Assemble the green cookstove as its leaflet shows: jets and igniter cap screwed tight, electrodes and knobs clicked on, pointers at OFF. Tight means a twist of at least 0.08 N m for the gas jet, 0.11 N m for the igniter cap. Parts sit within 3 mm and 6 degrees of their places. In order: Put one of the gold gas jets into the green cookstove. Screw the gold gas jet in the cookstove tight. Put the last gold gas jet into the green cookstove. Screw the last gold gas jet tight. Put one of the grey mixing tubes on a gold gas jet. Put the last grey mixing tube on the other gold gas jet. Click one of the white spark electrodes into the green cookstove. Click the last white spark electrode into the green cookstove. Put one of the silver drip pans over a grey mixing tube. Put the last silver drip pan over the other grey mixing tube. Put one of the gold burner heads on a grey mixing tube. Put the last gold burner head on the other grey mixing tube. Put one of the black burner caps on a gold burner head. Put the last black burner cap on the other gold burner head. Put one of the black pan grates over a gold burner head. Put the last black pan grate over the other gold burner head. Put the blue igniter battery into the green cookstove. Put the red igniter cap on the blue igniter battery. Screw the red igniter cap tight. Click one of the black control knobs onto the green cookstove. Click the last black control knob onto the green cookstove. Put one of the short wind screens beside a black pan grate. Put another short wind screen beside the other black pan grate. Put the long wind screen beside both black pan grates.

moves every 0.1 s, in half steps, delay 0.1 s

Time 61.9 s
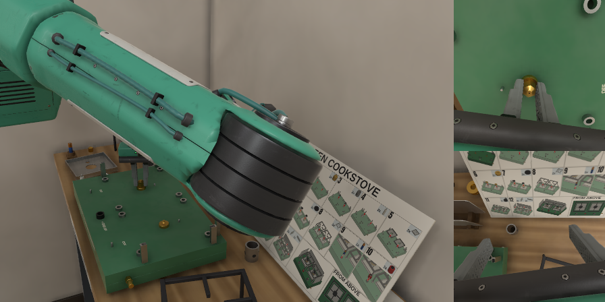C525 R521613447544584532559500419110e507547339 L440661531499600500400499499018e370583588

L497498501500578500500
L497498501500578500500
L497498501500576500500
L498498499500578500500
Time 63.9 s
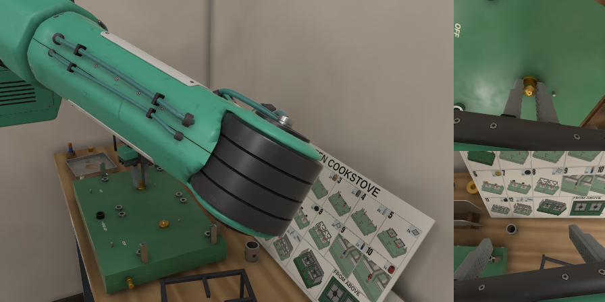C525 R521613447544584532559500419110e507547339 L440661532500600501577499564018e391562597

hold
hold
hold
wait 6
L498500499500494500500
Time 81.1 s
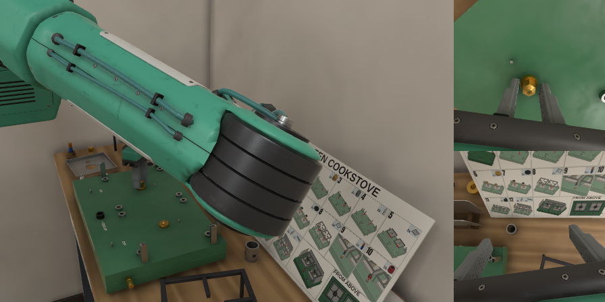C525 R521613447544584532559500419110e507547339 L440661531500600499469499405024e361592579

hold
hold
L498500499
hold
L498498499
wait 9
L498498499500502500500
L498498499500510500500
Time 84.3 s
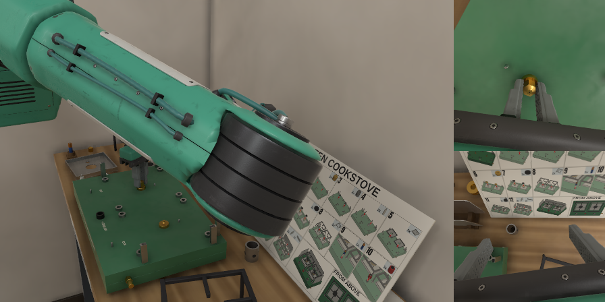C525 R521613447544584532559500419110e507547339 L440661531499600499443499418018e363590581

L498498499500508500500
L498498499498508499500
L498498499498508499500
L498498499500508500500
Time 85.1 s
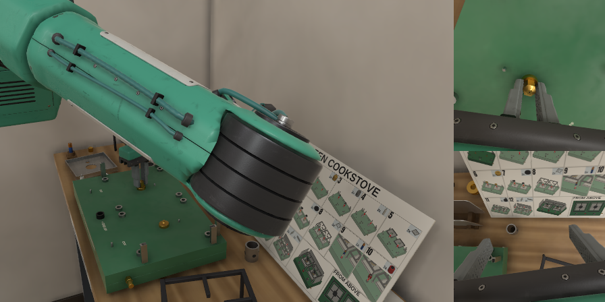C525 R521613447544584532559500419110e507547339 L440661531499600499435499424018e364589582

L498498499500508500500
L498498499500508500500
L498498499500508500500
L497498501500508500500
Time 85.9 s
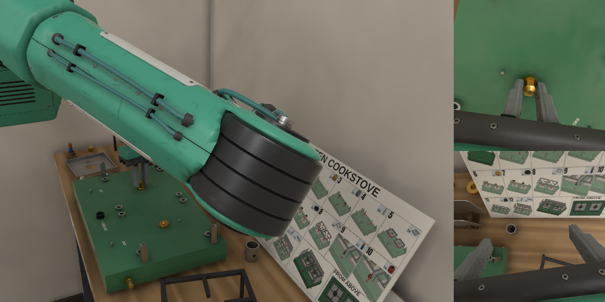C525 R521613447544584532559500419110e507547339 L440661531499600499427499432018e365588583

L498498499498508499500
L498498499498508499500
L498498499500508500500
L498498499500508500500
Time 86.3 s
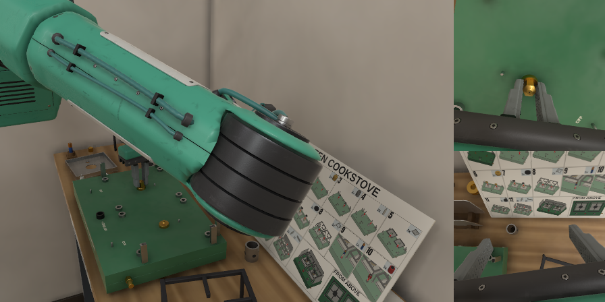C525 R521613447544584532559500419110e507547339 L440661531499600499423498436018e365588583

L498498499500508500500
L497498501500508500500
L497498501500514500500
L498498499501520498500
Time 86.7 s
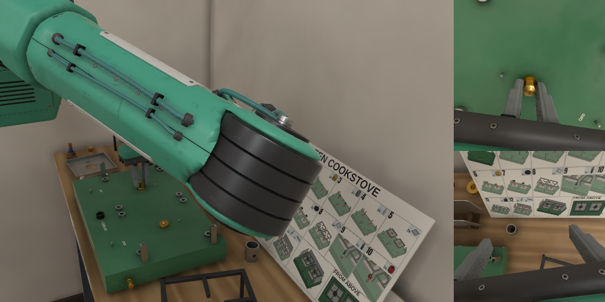C525 R521613447544584532559500419110e507547339 L440661531499600499419498441018e366587584

L498498499501520498500
L498500499500520500500
L498500499500522500500
L498500499500522500500
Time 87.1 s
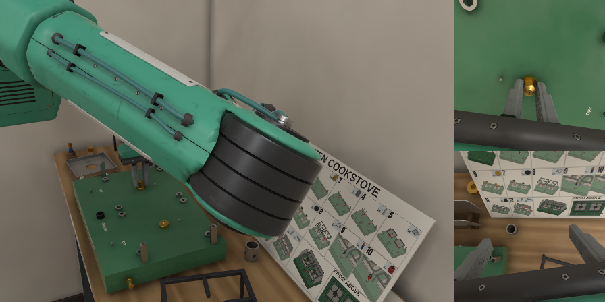C525 R521613447544584532559500419110e507547339 L440661531499600499411499454018e367586585

L497498501500516500500
L497498501500510500500
L498498499500506500500
L498498499500506500500
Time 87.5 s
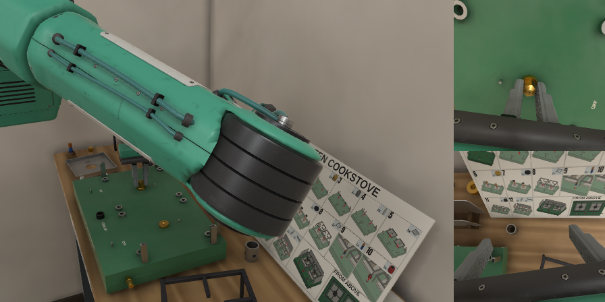C525 R521613447544584532559500419110e507547339 L440661531499600499407499464018e367585585

L498498499500508500500
L498498499500508500500
L498498499500508500500
L498498499500508500500
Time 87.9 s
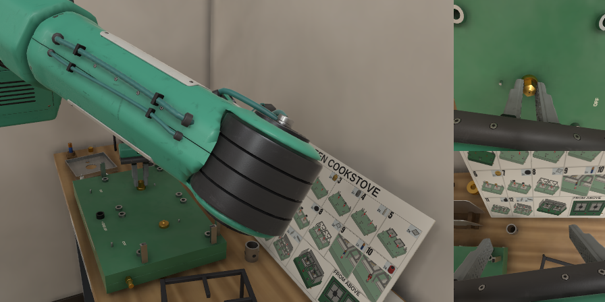C525 R521613447544584532559500419110e507547339 L440661531499600499405499469018e368585586

L498498499500506500500
L498498499500504500500
hold
hold
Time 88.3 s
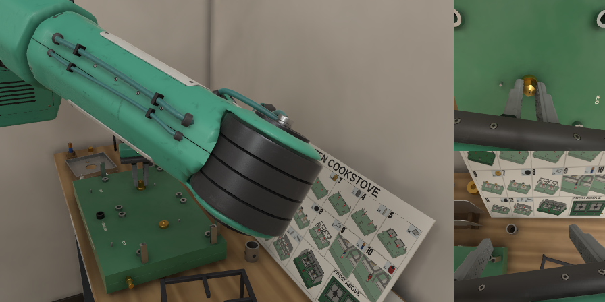C525 R521613447544584532559500419110e507547339 L440661531499600499404499472018e368585586

L498498499500502500514e479524478
L498498499500502500511e474530474
L496500500500500500500
hold
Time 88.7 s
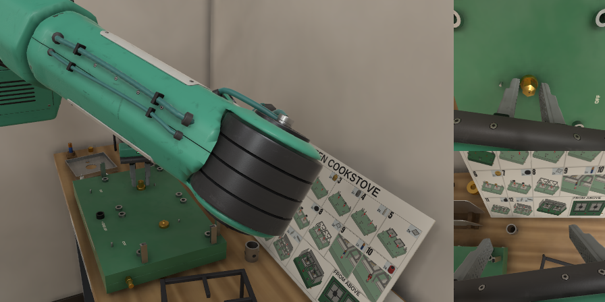C525 R521613447544584532559500419110e507547339 L440661531499600499404499473029e365588583

hold
hold
hold
hold
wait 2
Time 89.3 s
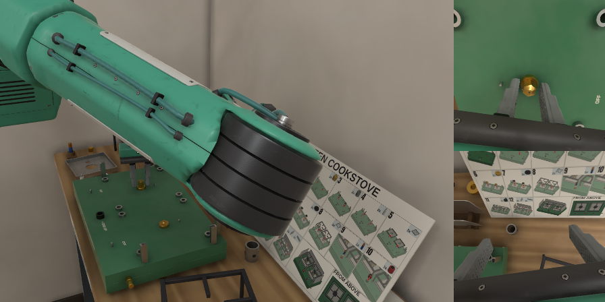C525 R521613447544584532559500419110e507547339 L440661531499600499404499473029e365588583

hold
L498498499500500500493
hold
L498498499500500500493
hold
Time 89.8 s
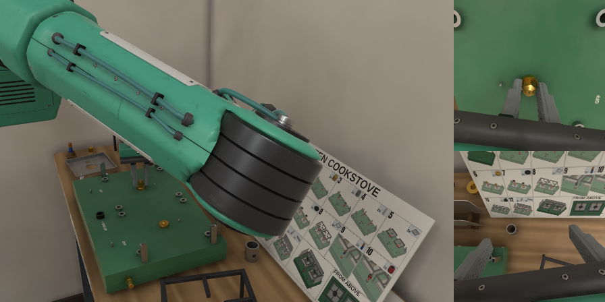C525 R521613447544584532559500419110e507547339 L440661531499600499404499473018e365588583

L498500499500500500493
hold
hold
hold
hold
hold
hold
L497498501
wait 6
L498498499
hold
hold
L498498499500502500500
L498498499500514500500
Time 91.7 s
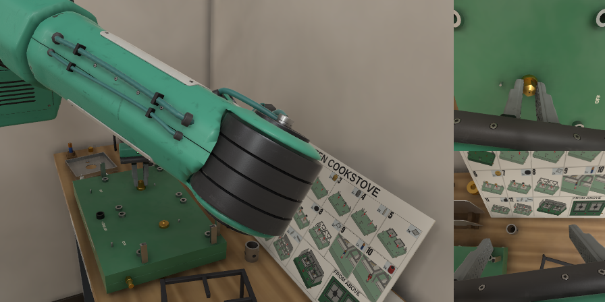C525 R521613447544584532559500419110e507547339 L440661531499600499404499473018e365588583

L498498499500526500500
L498498499500528500504
L498498499500498500500
hold
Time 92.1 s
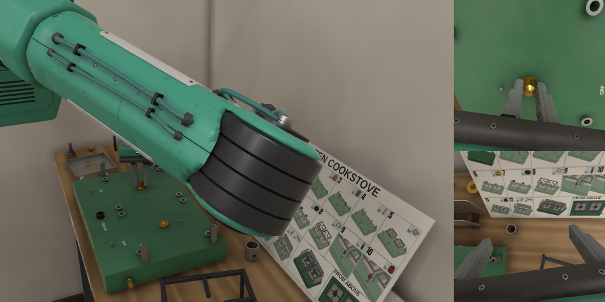C525 R521613447544584532559500419110e507547339 L440661531498600500401498487018e366587584

hold
hold
hold
L498498499500500500514
L498498499500500500511
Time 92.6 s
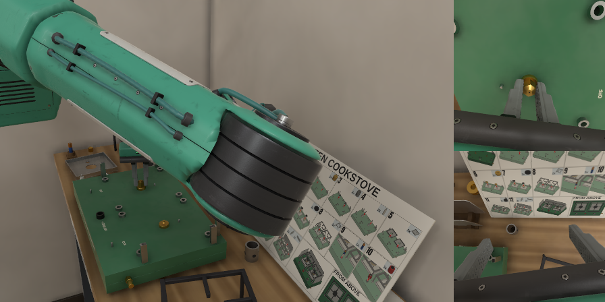C525 R521613447544584532559500419110e507547339 L440661531498600500402498482018e366588583

hold
hold
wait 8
L498500499500498500500
hold
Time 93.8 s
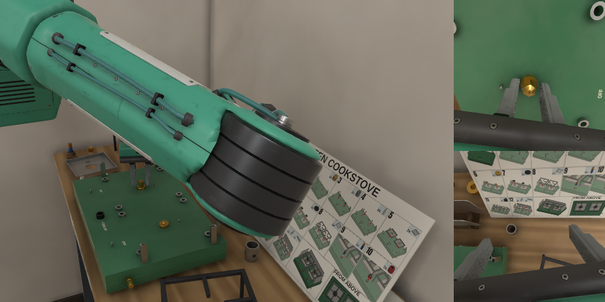C525 R521613447544584532559500419110e507547339 L440661531498600499402498482029e366588583

L497498501500498500500
L497498501
hold
hold
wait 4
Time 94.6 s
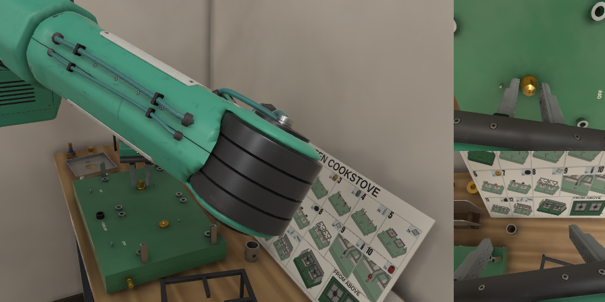C525 R521613447544584532559500419110e507547339 L440661531498600499402498480029e366588583

L498498499500500500493
hold
L498500499501500498493
hold
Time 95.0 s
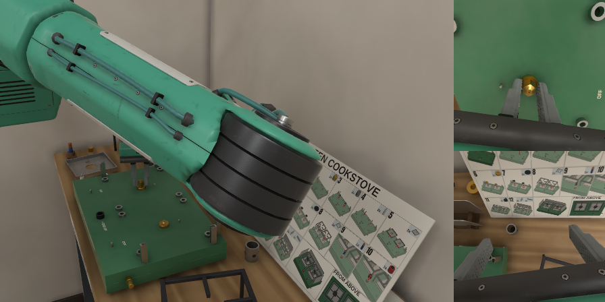C525 R521613447544584532559500419110e507547339 L440661531498600499402498480018e366588583

L498500499500500500493
hold
hold
hold
hold
hold
L498498499
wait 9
L498498499500502500500
L498498499500510500500
L498498499500520500500
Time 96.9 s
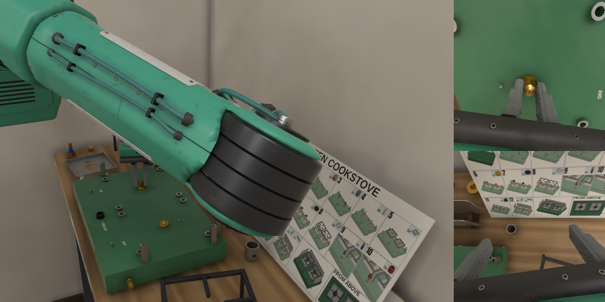C525 R521613447544584532559500419110e507547339 L440661531499600500402499481018e366588583

L497498501500520500500
L497498501500514500500
L497498501500510500500
L498498499500508500500
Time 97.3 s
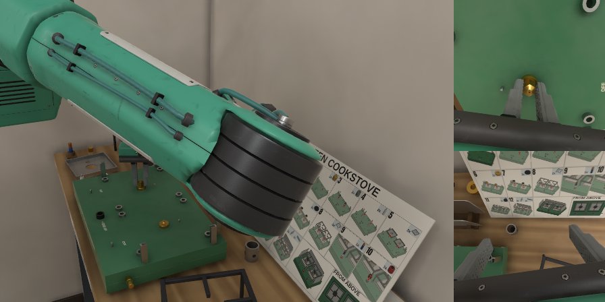C525 R521613447544584532559500419110e507547339 L440661531498600500400498493018e366587584

L498498499500506500500
L498498499500508500500
L498498499498508499500
L498498499498508499500
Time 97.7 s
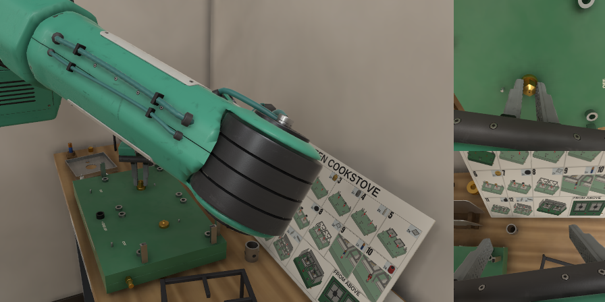C525 R521613447544584532559500419110e507547339 L440661531498600500400498499018e367586584

L498498499500508500500
L498498499500510500500
L498498499500516500500
L498498499500520500504
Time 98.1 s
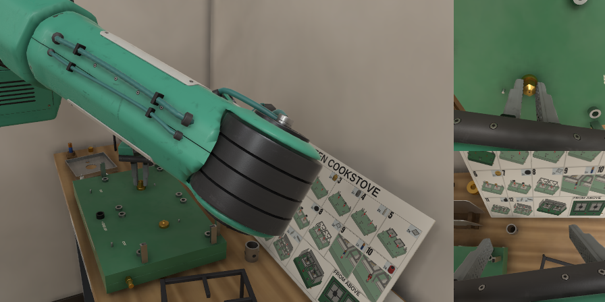C525 R521613447544584532559500419110e507547339 L440661531499600499400499505018e367586585

L498498499500494500500
hold
hold
hold
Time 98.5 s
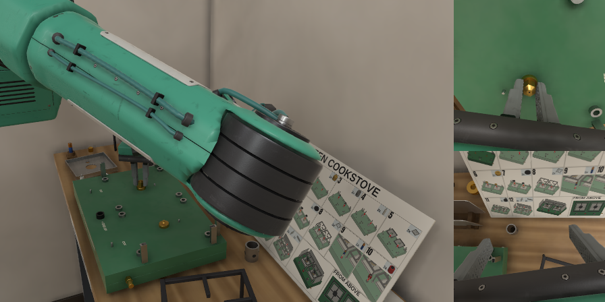C525 R521613447544584532559500419110e507547339 L440661531499600499400499506018e367586585

hold
L498498499500500500515
L498498499500500500511
hold
hold
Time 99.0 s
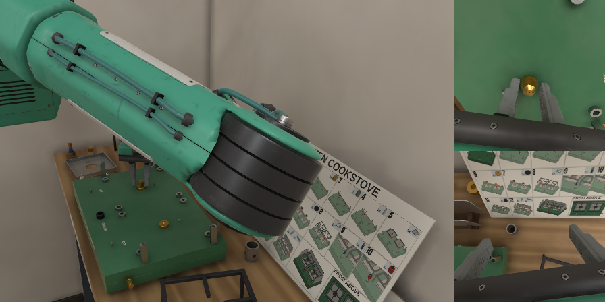C525 R521613447544584532559500419110e507547339 L440661531498600499400498506029e367586585

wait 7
L497462501501492498507
L497426501501486498500
L497412501501484498500
L496422498501486498500
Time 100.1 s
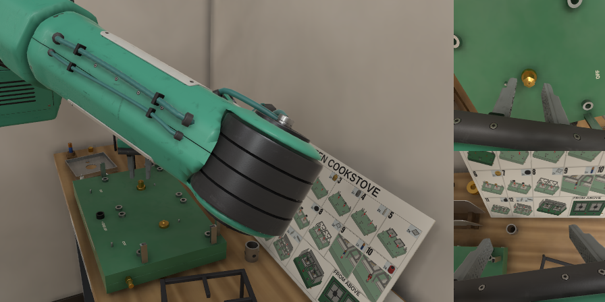C525 R521613447544584532559500419110e507547339 L440653531499600500400499501036e367584587

L498452499501492498500
L498484499
hold
hold
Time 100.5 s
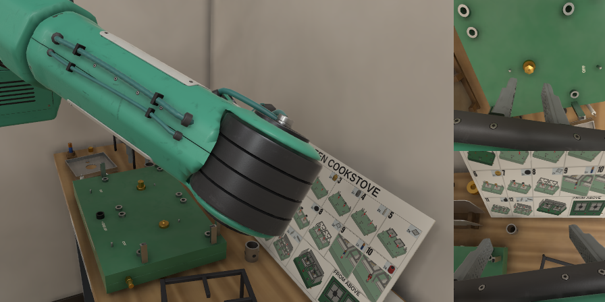C525 R521613447544584532559500419110e507547339 L440642531501600500400501494036e366581589

L500498500500498500500
L502498501500494500500
L507498505499488497500
L512496507500478496500e492512492
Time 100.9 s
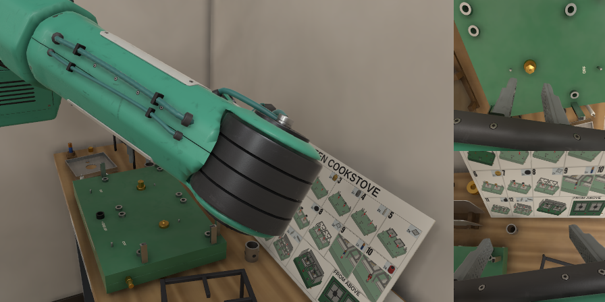C525 R521613447544584532559500419110e507547339 L440642532501600500400501491036e367581588

L516494513498468495500e488518486
L521494518496460494500e486520483
L524494525497450492500e483522480
L523494534497440492500e479526478
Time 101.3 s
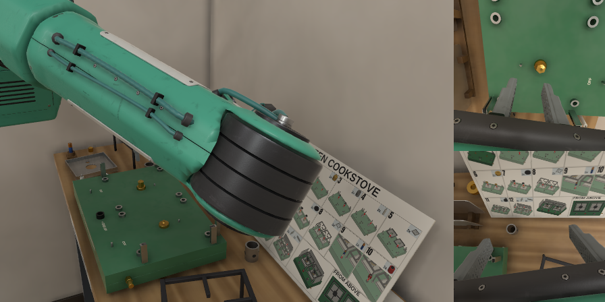C525 R521613447544584532559500419110e507547339 L445641535505600499407504465036e364584586

L521494542494432493500e474528474
L517496551494424493500e471528470
L510498563494418493500e466528468
L500500572493414495500e460528466
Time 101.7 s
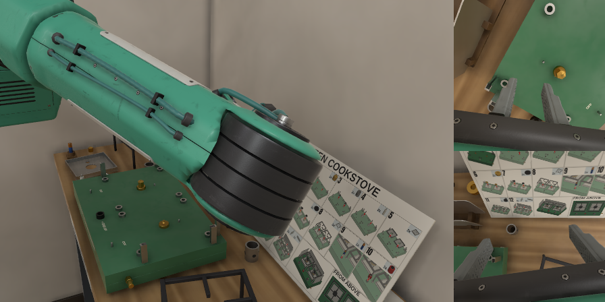C525 R521613447544584532559500419110e507547339 L450640545511599499439506421036e358590580

L490502580493408495500e457526462
L478504586493404495500e454524461
L462508595493400497500e453522458
L444512600494398499500e449520457
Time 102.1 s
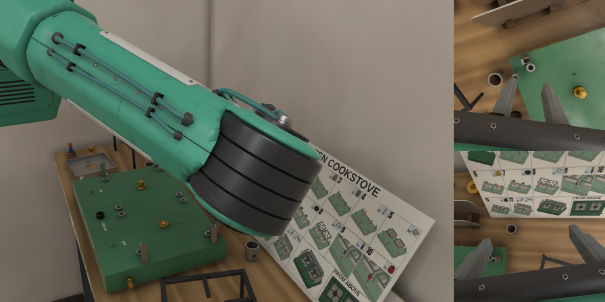C525 R521613447544584532559500419110e507547339 L447641564514599502506501400036e348595572

L430514603496398500500e447516456
L415512603497398501500e446512458
L402512597497400501500
L394512592499404502500
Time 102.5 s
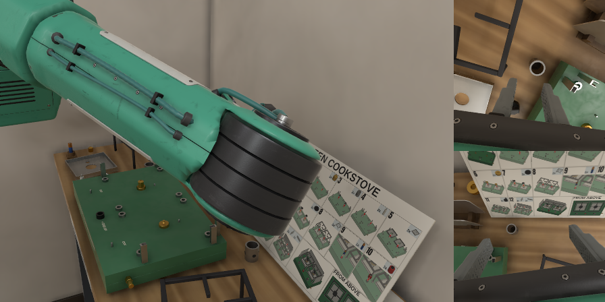C525 R521613447544584532559500419110e507547339 L430644587510599507575497434036e336599563

L389510583501412503500
L384508574503416503500e452496464
L383504565505422504500e454492470
L392500554507432505500e462492473
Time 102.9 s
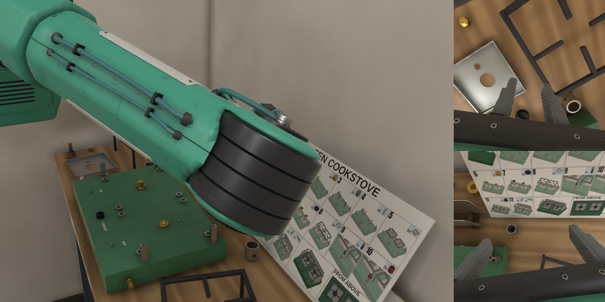C525 R521613447544584532559500419110e507547339 L405646605502599511600498495036e324599554

L401498543507442505500e467492475
L414496533506452502500e472494479
L431496525506460502500e478494484
L447496517503470503500e487494490
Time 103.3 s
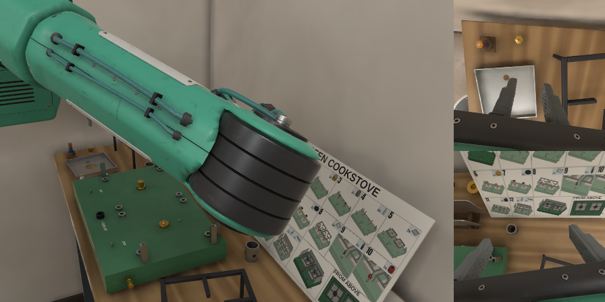C525 R521613448544584532559500419110e507547339 L385646614495599514593500537036e316597548

L467496510504482502500e493496495
L486498503502494501500
L496498500
hold
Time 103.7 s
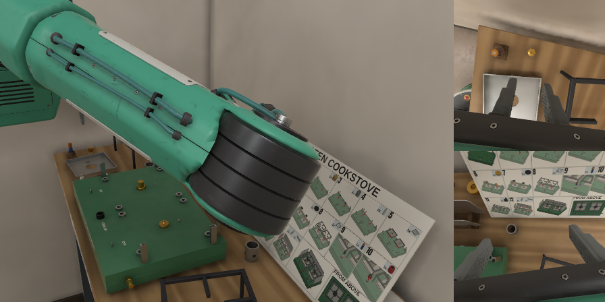C525 R521613448544584532559500419110e507547339 L379646616492599515588500548036e314596546

hold
L498500499500500500503
L497508501502506501500
L494518504506512502496
L491528505508518501500
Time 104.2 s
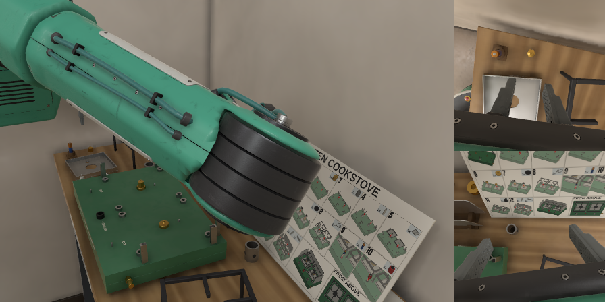C525 R521613448544584532559500419110e507547339 L379647616492598516589500546039e313596546

L491534507508524501500
L487540510508526501500
L486542513510528502500
L488542512512528503500
